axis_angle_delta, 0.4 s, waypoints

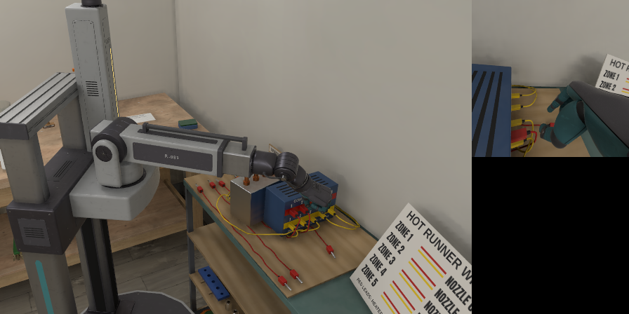R 701 -3 1002, 0 30 -96, 100 -1 0, 11, tips 15 27 122, 15 68 123, 6 36 87, -8 31 79, -18 32 70. Base. Camera 555 -1292 1884, -8 87 -48, 99 10 1

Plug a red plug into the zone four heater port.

position: 1.9 -1.2 -0.1; rotation: -0.01 0.00 -1.00 28.5; gripper: 1.1; thumb: 0.0 0.0 0.0; index: 0.0 0.0 0.0; middle: 0.0 -0.1 -0.1; ring: 0.0 0.0 0.0; little: 0.0 0.0 0.0
